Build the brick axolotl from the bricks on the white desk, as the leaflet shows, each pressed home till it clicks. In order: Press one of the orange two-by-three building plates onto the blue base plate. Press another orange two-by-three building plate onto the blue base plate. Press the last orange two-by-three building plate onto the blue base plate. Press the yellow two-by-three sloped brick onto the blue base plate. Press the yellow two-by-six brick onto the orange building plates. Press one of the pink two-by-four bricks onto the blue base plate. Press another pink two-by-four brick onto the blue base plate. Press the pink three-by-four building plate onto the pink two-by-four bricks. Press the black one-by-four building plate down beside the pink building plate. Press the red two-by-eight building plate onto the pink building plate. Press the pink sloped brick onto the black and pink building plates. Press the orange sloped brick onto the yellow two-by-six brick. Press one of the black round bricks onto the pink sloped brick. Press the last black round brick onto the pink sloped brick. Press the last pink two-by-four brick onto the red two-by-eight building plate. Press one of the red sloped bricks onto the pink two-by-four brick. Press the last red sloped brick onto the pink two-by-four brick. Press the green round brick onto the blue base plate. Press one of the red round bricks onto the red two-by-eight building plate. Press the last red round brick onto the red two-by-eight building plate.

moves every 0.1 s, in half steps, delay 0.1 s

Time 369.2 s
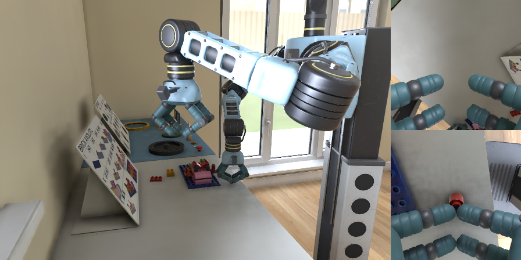C516 R538622508500600499600500502000t519493609i519509609m481507609r481493609e547544579 L496546408499600500409500541022t519519609i519481609m481481609r481519609e555517367

Rt500501498i500497498m500498498r500502498
R502500502t500502498i500496497m500497497r500503497
R500494502
R500486502t500502499
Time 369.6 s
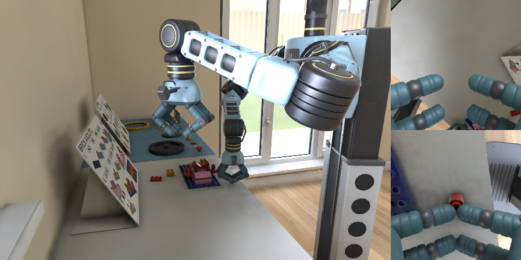C516 R538622508500600499600500502000t519493609i519509608m481507608r481494608e547544579 L496546408500600500409500541022t519519609i519481609m481481609r481519609e555517367

R502478502
R502470502
R504468502
R502468502
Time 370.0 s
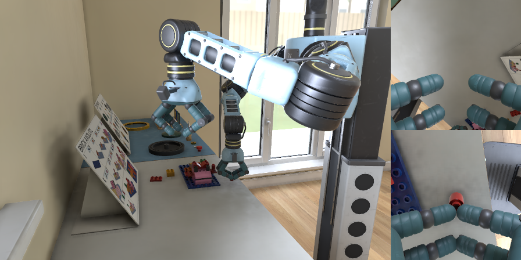C516 R538618508500600498600500502000t519492609i519509609m481507608r481494608e547542580 L496546408499600500409500541022t519519609i519481609m481481609r481519609e555517367

R502472502
R502480500
R502490500
hold
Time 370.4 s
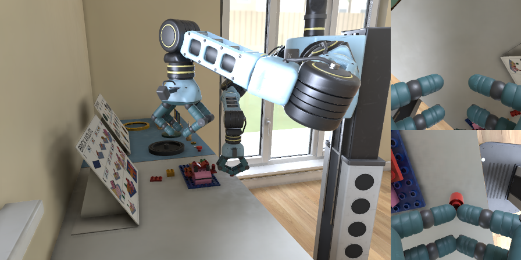C516 R538615508500600498600500502000t519492609i519509608m481507608r481494608e547541581 L496546408500600500409500541022t519519609i519481609m481481609r481519609e555517367

hold
R500490502500502500500
R496480502500504500500
R488466503500510500500
R478456502500518500500
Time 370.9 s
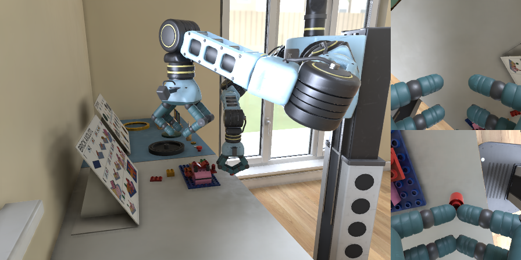C516 R538613508500600499600500501000t519492609i519509608m481507608r481494608e546540582 L496546408499600500409500541022t519519609i519481609m481481609r481519609e555517367

R464446506500528500500
R451440510500536502500
R441438515500546500500e489470507
R434440518500554500500
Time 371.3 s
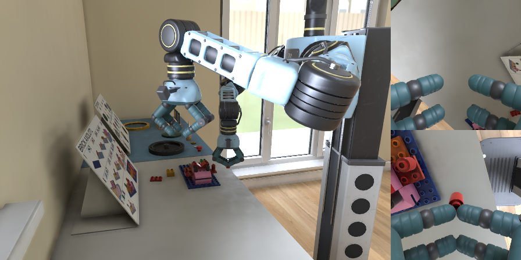C516 R531604509500600499599500485000t519492609i519509608m481507608r481494608e545537583 L496546408499600500409500541022t519519609i519481609m481481609r481519609e555517367

R426450518500560500500
R421464517500562500500
R419480517500562500500
R416492520500562502500
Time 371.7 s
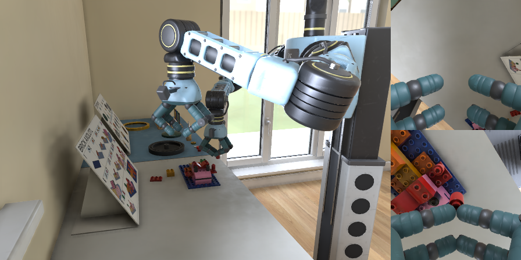C516 R519596511500600499588500453000t519492609i519509608m481507608r481494608e543534582 L496546408499600500409500541022t519519609i519481609m481481609r481519609e555517367

R412496520500562502500
R407496519500560502500
R409494516500556502500
R415494514500548502500
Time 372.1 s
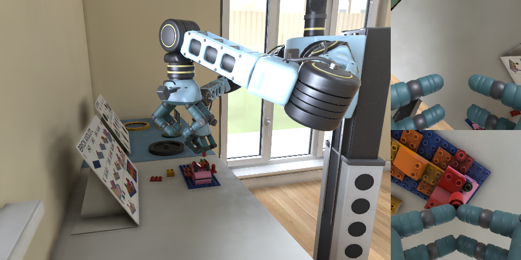C516 R504595514499600499566500425000t519492609i519509608m481507608r481494608e541534579 L496546408499600500409500541022t519519609i519481609m481481609r481519609e555517367

R427500510500538502500
R441510509500528502500
R460520505
R476528503
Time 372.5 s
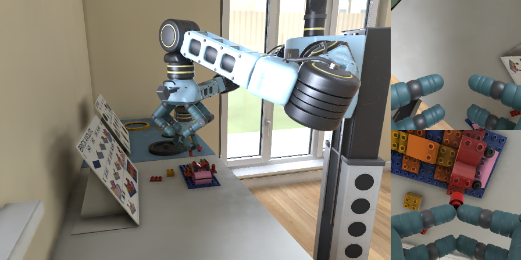C516 R492596515500600500548500412000t519492609i519509608m481507608r481494608e538534574 L496546408499600500409500541022t519519609i519481609m481481609r481519609e555517367

R490544501
R496558500
R500562500
R502554502
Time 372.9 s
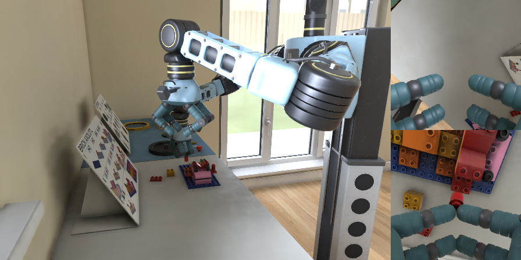C516 R489604515499600500547500412000t519492609i519509608m481507608r481494608e538537571 L496546408499600500409500541022t519519609i519481609m481481609r481519609e555517367

R502540502
R504526500
R502514500
hold
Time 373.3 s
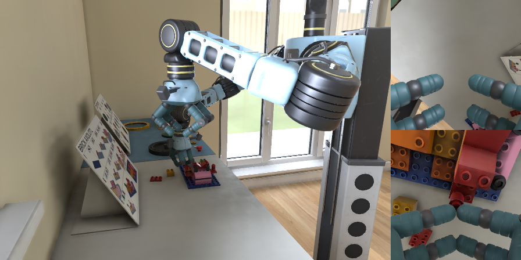C516 R489610515499600500547500412000t519492609i519509608m481507608r481494608e539539570 L496546408499600500409500541022t519519609i519481609m481481609r481519609e555517367

R502502502
hold
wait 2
R502500502t500504497i500494496m500495496r500505496
R502500504t500505496i500492495m500493495r500506495
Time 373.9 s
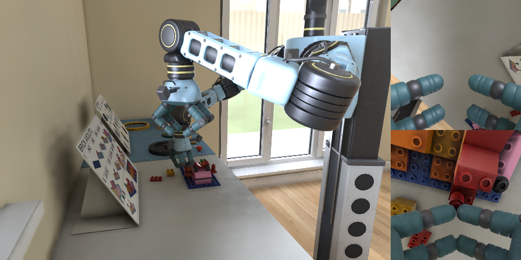C516 R489611515499600500547500412000t519492609i519509608m481506608r481494608e539539570 L496546408499600500409500541022t519519609i519481609m481481609r481519609e555517367

R500502504r500506495
R502502504
R502502502
hold
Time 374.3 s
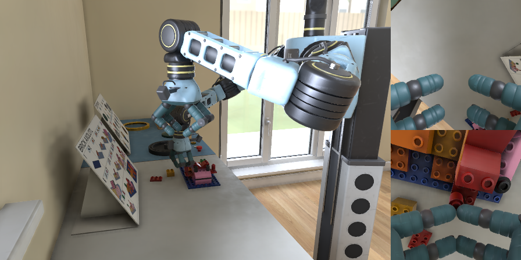C516 R489611515499600500547500412000t519493609i519509609m481506608r481494608e539539570 L496546408499600500409500541022t519519609i519481609m481481609r481519609e555517367

R502500502
R502500504
R502500502
R500500500
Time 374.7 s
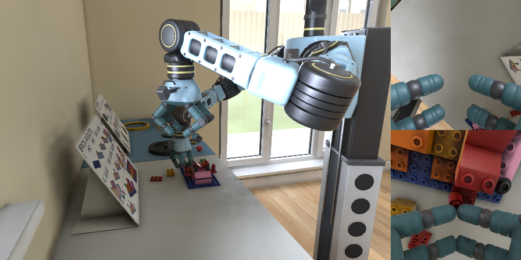C516 R489612515499600500547500412000t519493608i519509609m481506608r481494608e539539570 L496546408499600500409500541022t519519609i519481609m481481609r481519609e555517367

R502500500
hold
R504502502
Rt500504498i500491493
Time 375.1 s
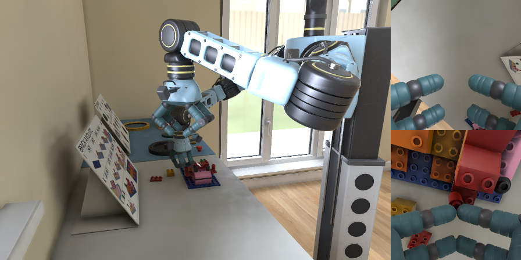C516 R489612515499600500547500412000t519493608i519509609m481506608r481494608e539539570 L496546408499600500409500541022t519519609i519481609m481481609r481519609e555517367

hold
hold
R502500500
R502498500
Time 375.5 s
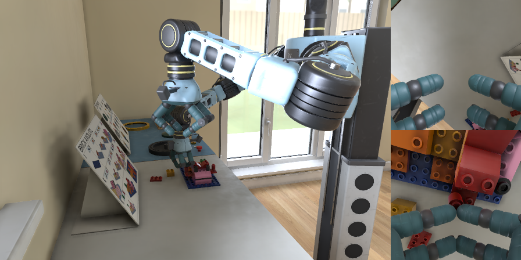C516 R489612515499600500547500412000t519493609i519509609m481506608r481494608e539539570 L496546408499600500409500541022t519519609i519481609m481481609r481519609e555517367

hold
hold
R502498500
hold
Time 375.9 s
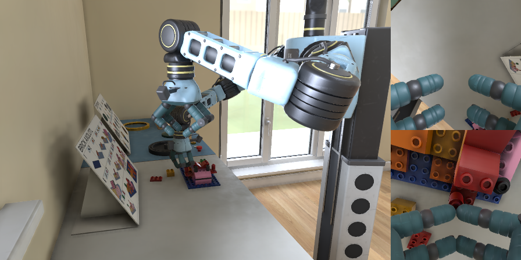C516 R489612515499600500547500412000t519492609i519508609m481506608r481494608e539539570 L496546408500600500409500541022t519519609i519481609m481481609r481519609e555517367

R504500500
hold
R502500502
R501502506
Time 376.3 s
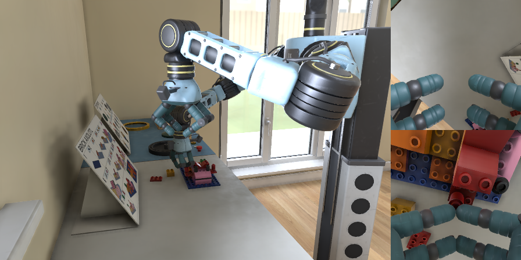C516 R490612515499600500547500412000t519492609i519508609m481506608r481494608e539539570 L496546408499600500409500541022t519519609i519481609m481481609r481519609e555517367

hold
hold
hold
hold
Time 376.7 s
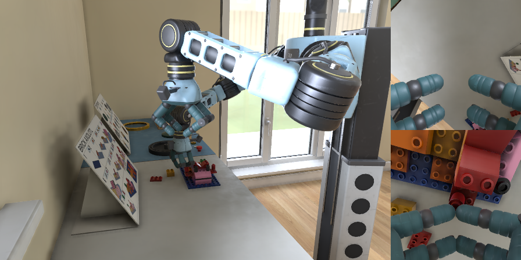C516 R489612515499600500547500412000t519492609i519508608m481506608r481494608e539539570 L497546408499600500409500541022t519519609i519481609m481481609r481519609e555517367

R500500502
hold
hold
hold
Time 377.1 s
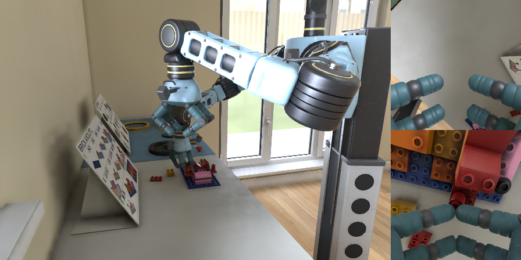C516 R489612515499600500547500412000t519492610i519508608m481506608r481494608e539539570 L496546408499600500409500541022t519519609i519481609m481481609r481519609e555517367

R502498502t500506496i500493495
hold
hold
hold
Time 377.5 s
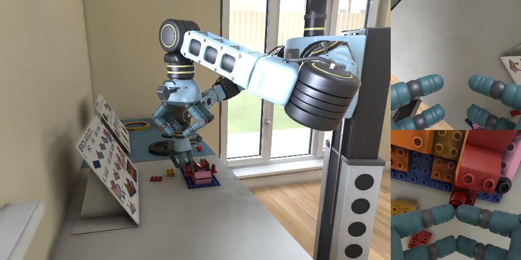C516 R489611515499600500547500412000t519492610i519508608m481506608r481494608e539539570 L496546408500600500409500541022t519519609i519481609m481481609r481519609e555517367

hold
R504500500
R504502500
R504504502
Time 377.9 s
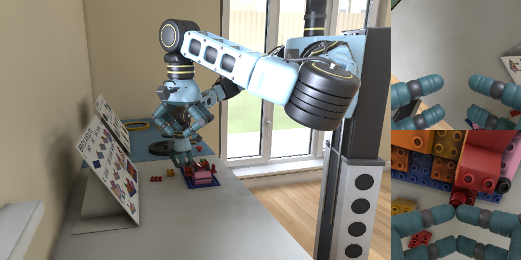C516 R489611515499600500547500412000t519492610i519508608m481506608r481494608e539539570 L496546408499600500409500541022t519519609i519481609m481481609r481519609e555517367

hold
hold
hold
R500500502
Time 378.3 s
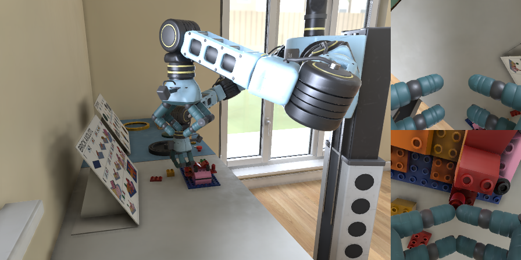C516 R490612515499600500547500412000t519492609i519508608m481506608r481494608e539539570 L497546408499600500409500541022t519519609i519481609m481481609r481519609e555517367

R500496502
hold
R500494504
hold
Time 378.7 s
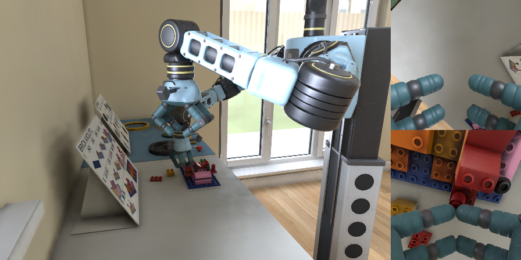C516 R489611515499600500547500412000t519492610i519508608m481506608r481494608e539539570 L496546408500600500409500541022t519519609i519481609m481481609r481519609e555517367

Rt500506495i500493496
hold
hold
R500502502
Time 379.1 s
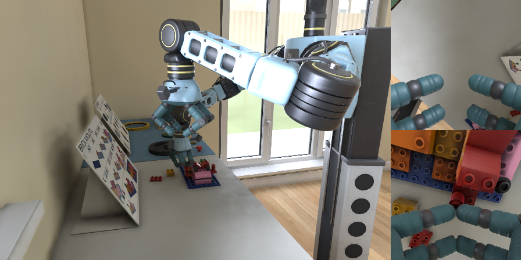C516 R489611516499600500547500412000t519492609i519508609m481506608r481494608e539539571 L496546408499600500409500541022t519519609i519481609m481481609r481519609e555517367

R498504502
hold
R500504502
hold
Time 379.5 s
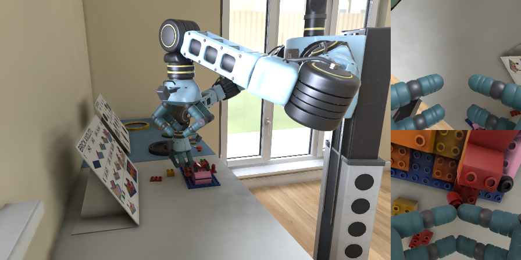C516 R489611516499600500547500412000t519493608i519509610m481506608r481494608e539539570 L496546408499600500409500541022t519519609i519481609m481481609r481519609e555517367

R502504502
R504506500t500504498i500491493
hold
R506506497
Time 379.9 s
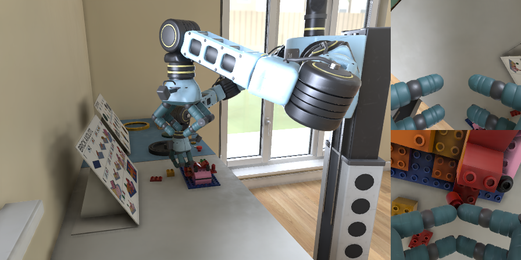C516 R489611515499600500547500412000t519493608i519509610m481506608r481494608e539539570 L497546408499600500409500541022t519519609i519481609m481481609r481519609e555517367

hold
hold
R504506500
Rt500503500i500490492
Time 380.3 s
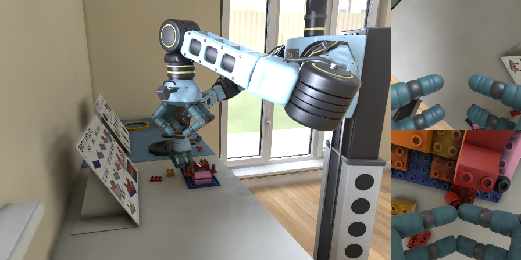C516 R489611515499600500547500412000t519494607i519509610m481506608r481494608e539539570 L497546408499600500409500541022t519519609i519481609m481481609r481519609e555517367

hold
hold
R503504506
R503502508t500502500i500491492m500495497r500505497
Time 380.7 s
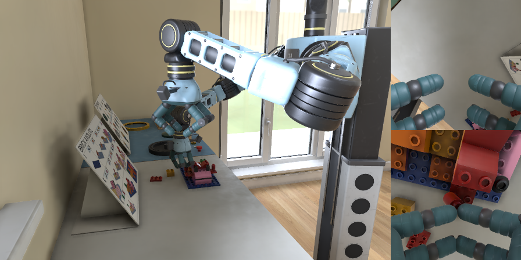C516 R489612515499600500547500412000t519493608i519509610m481506608r481494608e539539570 L497546408499600500409500541022t519519609i519481609m481481609r481519609e555517367

R501500510m500496497r500504497
R501500510i500492493
R501500510t500502499
R501500508i500493494m500497498r500504498
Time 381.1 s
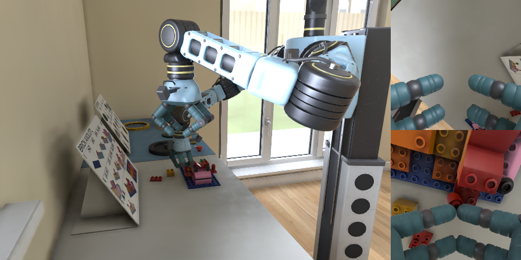C516 R489612516499600500547500412000t519492610i519508609m481506608r481494608e539539571 L496546408500600500409500541022t519519609i519481609m481481609r481519609e555517367

R501498506
R500496504i500495496
R502494500i500496497
R506494495
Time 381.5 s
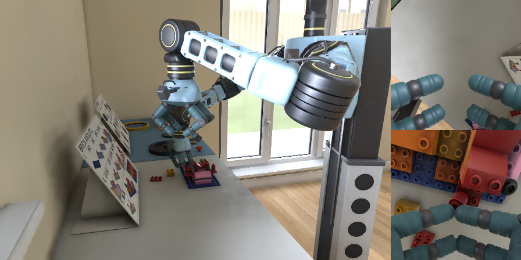C516 R489611517499600500547500412000t519491610i519507607m481506608r481494608e539539571 L496546408499600500409500541022t519519609i519481609m481481609r481519609e555517367

Rt500504497i500497498
R506498495
hold
hold
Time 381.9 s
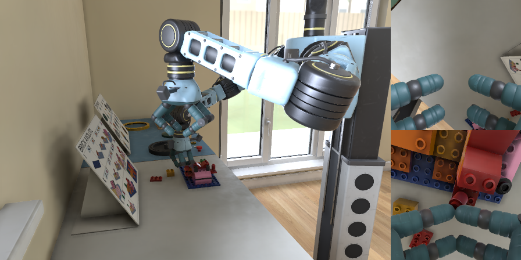C516 R489611516499600500547500412000t519491610i519507607m481506608r481494608e539539571 L496546408499600500409500541022t519519609i519481609m481481609r481519609e555517367

hold
R500500502
R496500504
R495500507i500497500r500503498
R495500509
R497502506
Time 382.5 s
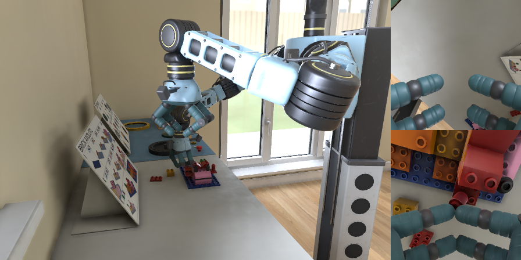C516 R489611516499600500547500412000t519492610i519507608m481506608r481494608e539539570 L496546408499600500409500541022t519519609i519481609m481481609r481519609e555517367

hold
R500504502t500504497i500495497r500504498
hold
hold
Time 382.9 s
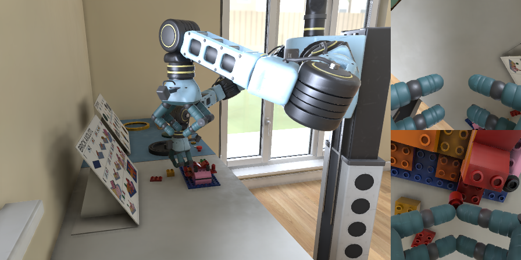C516 R488612517499600500547500412000t519492609i519508609m481506608r481494608e539539570 L496546408499600500409500541022t519519609i519481609m481481609r481519609e555517367

hold
R502500502
R502498502
R504498500
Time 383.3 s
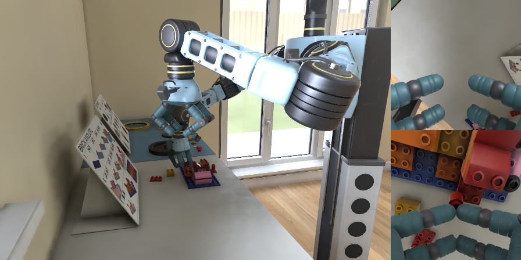C516 R488612517499600500547500412000t519492609i519508609m481506608r481494608e539539570 L496546408500600500409500541022t519519609i519481609m481481609r481519609e555517367

R506498497
R506498495
R506498495
R506498495
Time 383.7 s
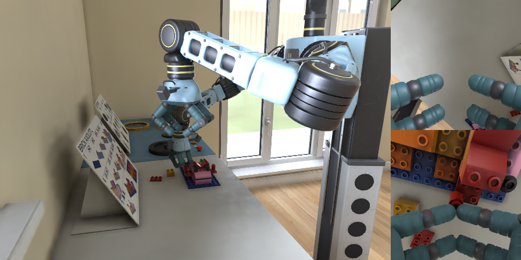C516 R489611516499600500547500412000t519492609i519508610m481506608r481494609e539539570 L496546408499600500409500541022t519519609i519481609m481481609r481519609e555517367

R507498495
hold
R504500500
hold
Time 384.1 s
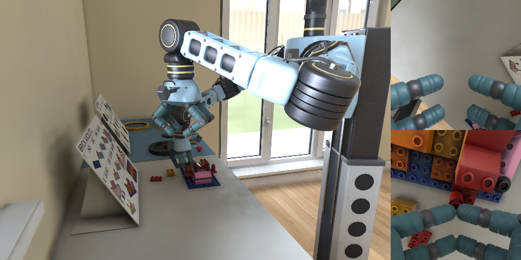C516 R489611515499600500547500412000t519492609i519508610m481506608r481494609e539539570 L496546408499600500409500541022t519519609i519481609m481481609r481519609e555517367

R502500502
hold
R502500502
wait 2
R502500500
hold
R500502500
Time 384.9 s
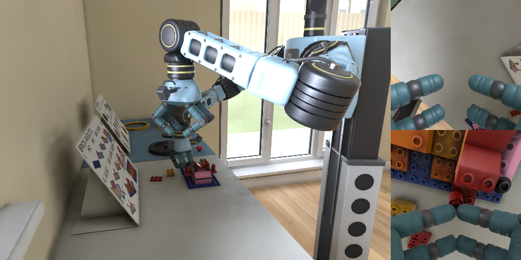C516 R489612515499600500547500412000t519492609i519508610m481506608r481494608e539539570 L496546408499600500409500541022t519519609i519481609m481481609r481519609e555517367

Ri500494495
hold
R502502502
hold
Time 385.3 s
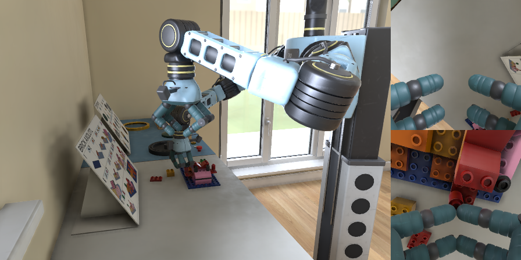C516 R489612515499600500547500412000t519493609i519508609m481506608r481494609e539539570 L496546408499600500409500541022t519519609i519481609m481481609r481519609e555517367

hold
R502500502
R500496502
hold
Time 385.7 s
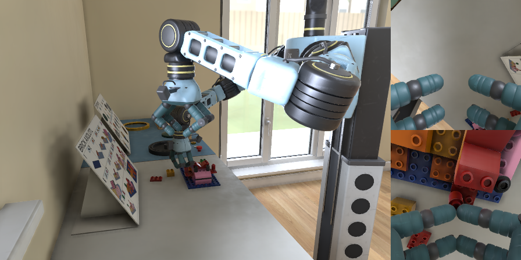C516 R489612515499600500547500412000t519492609i519508609m481506608r481494608e539539570 L496546408499600500409500541022t519519609i519481609m481481609r481519609e555517367

hold
hold
R502500502
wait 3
R502502502
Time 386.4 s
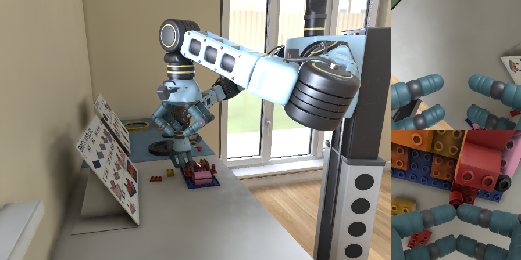C516 R489612515499600500547500412000t519492609i519508609m481506608r481494609e539539570 L496546408499600500409500541022t519519609i519481609m481481609r481519609e555517367

hold
hold
R504500500
hold
hold
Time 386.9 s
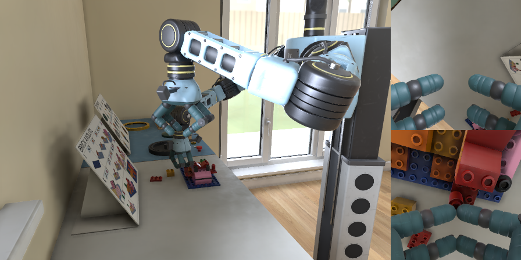C516 R489612515499600500547500412000t519492609i519508609m481506608r481494609e539540570 L496546408499600500409500541022t519519609i519481609m481481609r481519609e555517367

hold
R502500502t500504498i500493494m500495496r500505496
R504500504t500506497i500490491m500492494r500508494
R504506504i500489491
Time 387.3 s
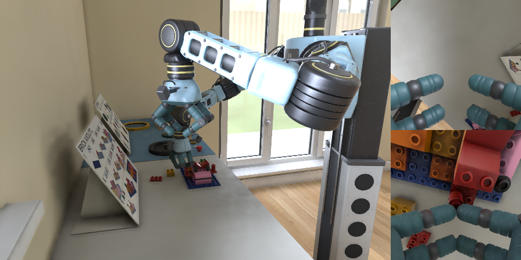C516 R489612515499600500547500412000t519493609i519508609m481506608r481495608e539540570 L496546408499600500409500541022t519519609i519481609m481481609r481519609e555517367

R504510502t500506496
R502514502
R502516502
R502512504
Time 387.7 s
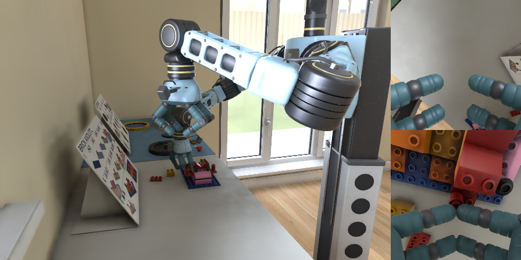C516 R489613515499600500547500412000t519492609i519508609m481506608r481495608e539540569 L497546408499600500409500541022t519519609i519481609m481481609r481519609e555517367

R500512504
hold
R500512502
R502510502
hold
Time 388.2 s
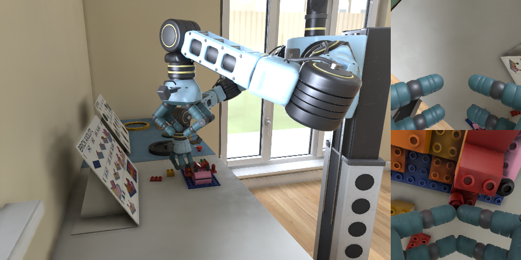C516 R489613515499600500547500412000t519492608i519508608m481506608r481495608e539540569 L497546408499600500409500541022t519519609i519481609m481481609r481519609e555517367

R502510504
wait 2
R502510502
R502504502
R502500502
R500496502
R500494502
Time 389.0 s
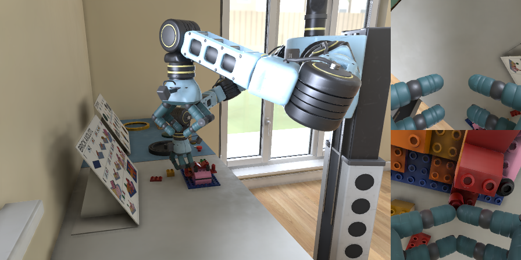C516 R489613515499600500547500412000t519492609i519508608m481506608r481495608e539540569 L496546408500600500409500541022t519519609i519481609m481481609r481519609e555517367

hold
hold
hold
hold
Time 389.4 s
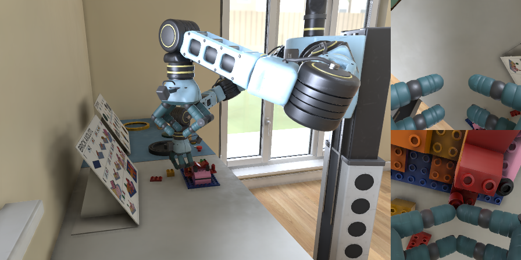C516 R489613515499600500547500412000t519492609i519508609m481506608r481495608e539540570 L496546408499600500409500541022t519519609i519481609m481481609r481519609e555517367

hold
Rt500503498i500494496m500496497r500504497
R502496502t500500499i500501500m500501500r500501500
R502492502t500498500i500502500m500502500r500498500
R504484502t500497500i500503500m500502500r500498500
R504468502t500498500i500501500m500502500r500497500
